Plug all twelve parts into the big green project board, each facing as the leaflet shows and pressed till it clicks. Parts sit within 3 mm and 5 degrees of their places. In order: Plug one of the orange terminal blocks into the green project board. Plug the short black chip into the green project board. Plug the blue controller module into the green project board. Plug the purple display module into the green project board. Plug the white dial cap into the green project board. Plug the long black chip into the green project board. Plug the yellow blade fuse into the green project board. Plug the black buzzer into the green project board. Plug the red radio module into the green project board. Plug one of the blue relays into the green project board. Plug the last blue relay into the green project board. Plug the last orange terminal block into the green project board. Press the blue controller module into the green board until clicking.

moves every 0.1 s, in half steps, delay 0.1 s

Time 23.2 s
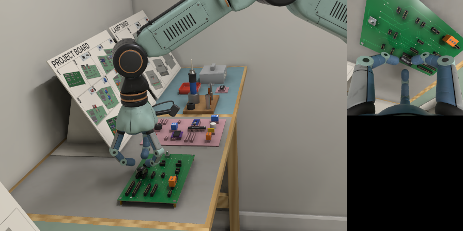C521 R473617479500600500479500402029t500477632i520511633m480511632e553522492

R496502493i495498500
R499504496t500503500i495497500m504498500
R501508498t500503500i496497500m504498500
R501510498t500503500i496497500m504498500
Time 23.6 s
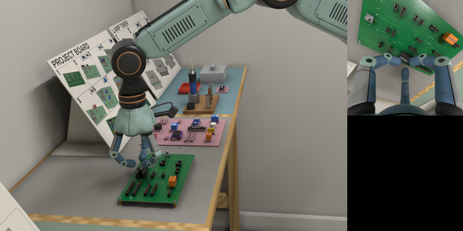C521 R473618478500600501479501402018t500483633i514508633m485509632e552523492

R499514498t500504500i495497500m504498500
R498518501t500504500i495497500m504497500
R500522500t500504500i495497500m504497500
R500524500t500504500i496498500m504497500
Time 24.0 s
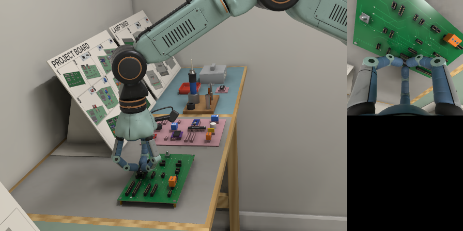C521 R473620478500600501479501402007t500488632i509505632m490506632e551525491

R500526500t500504501i496498501m504498501
R500522500t500504501i496498501
R502512501t500503501m504498501
R502504501t500504500
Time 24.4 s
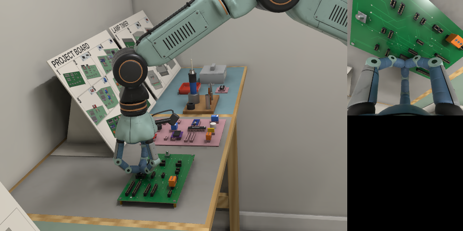C521 R472621478500600501479501402000t500491632i506503632m492504632e551525491

R501502502t500501499i499499499m501499499
Rt500506496i492495494m508495494
Rt500511491i485492487m514492487
Rt500514489i481489483m518490483
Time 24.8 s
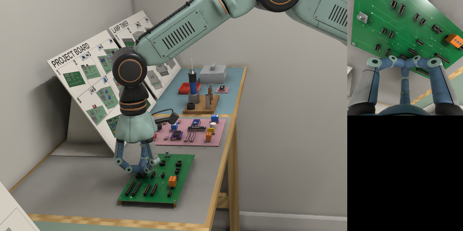C521 R473621478500600501479501402000t500492633i505504633m494503632e551525491

Ri482489483m517490484
R500500500i483490484m517491485
Rt500512491i483490485m517491486
Rt500506494i490494490m510495491
R501498502t500493500i504502497m497503498
R502494501t500486501i514508500m487508500
R502486499t500485502i515509501m486509502
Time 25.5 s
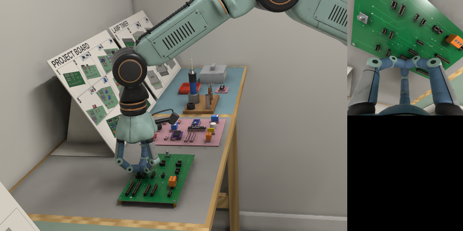C521 R473621478500600501479501402001t500490631i507503631m493503630e551524492

R499476498t500490501
R501472502
R507480517i502501501
R516492535
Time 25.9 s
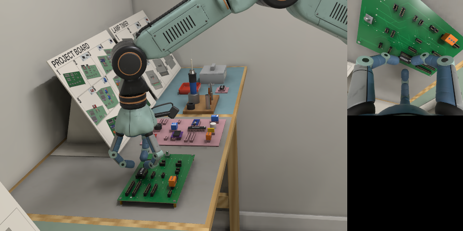C521 R473616478500600501479501402030t500478633i520511632m480511633e553522492

R526498557
R536500577
R542498592
R544496598
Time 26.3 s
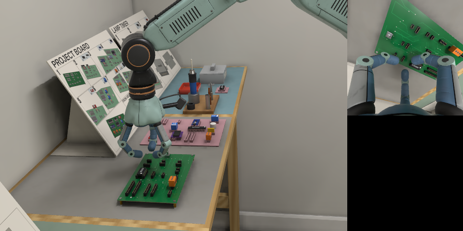C521 R480616492500600501479501402030t500477633i520512633m480511633e558514500

R544498600
R545500602
R543502602
R541502601
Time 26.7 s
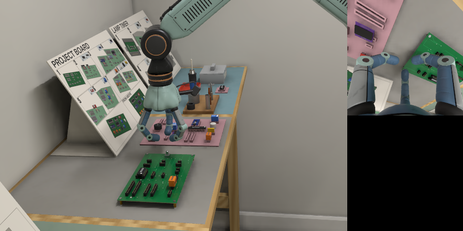C521 R489616514500600500479500402030t500477633i520512633m480511633e564507509

R541502603
R539498601
R542496598
R545498595
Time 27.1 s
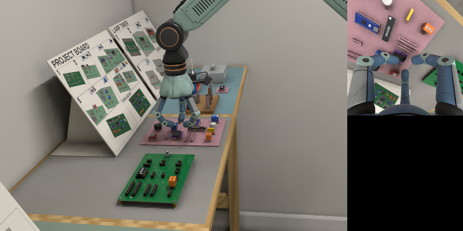C521 R498616536500600500479500402030t500477633i520512633m480511633e568504518

R540502584
R533508572
R523512554
R516514535
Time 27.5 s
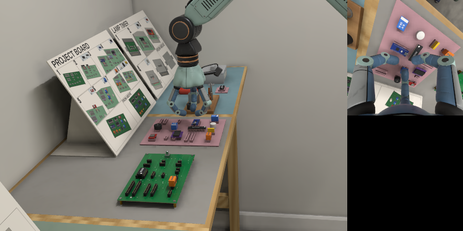C521 R505616552500600500479500402030t500477633i520512633m480511633e571504523

R510512520
R505508509500500500500
R501506504
R500504500
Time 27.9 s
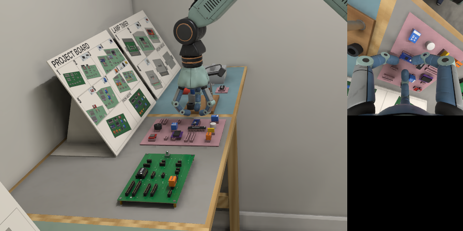C521 R508619558500600500479500402030t500477633i520512633m480511633e570505526

hold
hold
hold
R500514500
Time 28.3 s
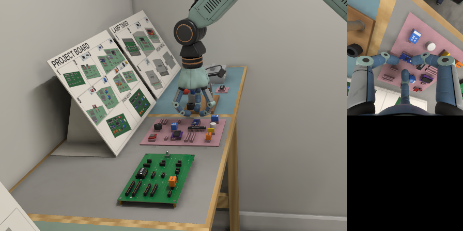C521 R508619557500600500479500402030t500477633i520512633m480511633e570505526

R500528500
R500530500
R499520498
R499510498
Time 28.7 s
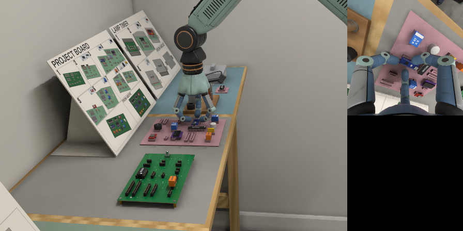C521 R508624557500600500479500402030t500477633i520512633m480511633e568507527

R500504500
hold
hold
Rt500506500i495497500m504498500
hold
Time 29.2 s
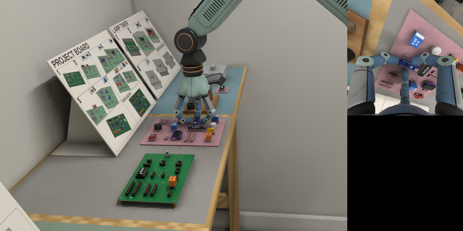C521 R508625557500600500479500402030t500477633i520511633m480511633e568507527

Rm505498500
Rt500501500i500500499m505497500
Rt500498500m504497500
Rt500499499i497499498m501499499
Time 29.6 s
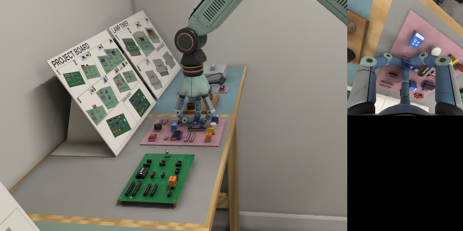C521 R508625557500600500479500402022t500482633i519510634m485509633e568507527

Rt500502498i494497497m503498497
hold
R500498500i497499499m502499499
R500492500t500501500
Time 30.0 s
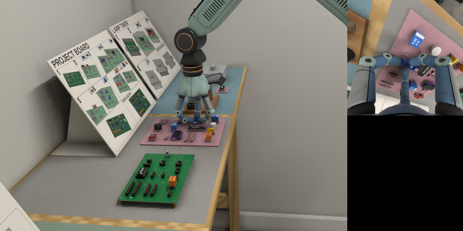C521 R508625557500600500479500402019t500482632i516508632m485508632e568507527

R502484499i497499499m503499499
R502472501i496499498m503499498
R501464502
R500476500t500501499
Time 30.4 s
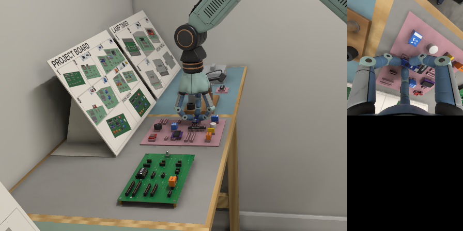C521 R508621557500600500479500402019t500482632i516508632m485508633e570506526

hold
R500500500m504499498
hold
R499498498
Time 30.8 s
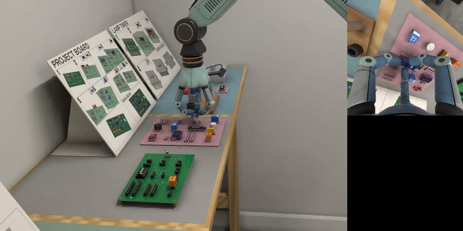C521 R508618557500600500479500402019t500482632i516509632m485508632e571504526

R493490483
R488482466i495499498
R484484442t500502499
R481490424m505499497
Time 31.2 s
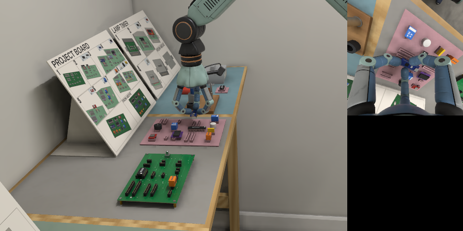C521 R506616552500600501479501402019t500482632i516509632m485508632e571503522

R476496413i495499497
R473498410
R472498406500500500500
R473498404
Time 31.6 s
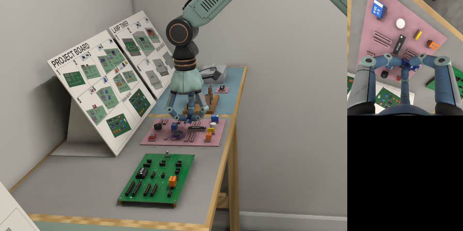C521 R502615536500600501479501402019t500483632i516509633m485508632e570502516

R473502402
R473504404500500500500i494499497
R472502406
R472500408500498500500t500501500
